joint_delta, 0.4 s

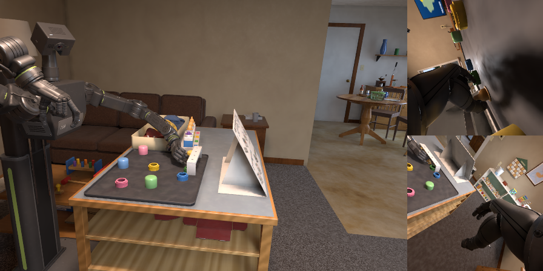R joints 30 127 -24 101 138 -60 -26, 384 -473 333, 0 0 -100, 96 29 0, 56, tips 13 5 105, 20 74 105, 5 74 105, -9 34 55, -18 33 50. L joints 64 44 -83 85 114 -15 -115, 636 105 28, 83 -18 -52, 21 98 0, 31, tips 13 -10 104, 13 -70 105, 5 -36 63, -8 -34 55, -18 -33 50. Torso joints 668. Base. Camera 839 -1154 521, -10 96 -27, 99 11 4

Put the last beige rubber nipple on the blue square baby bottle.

R501500500500500500500501t500500500i500500500r500500500l500500500 L469465545444518476445490t500495500i500507500m500500500r500500500l500500500 B500500500
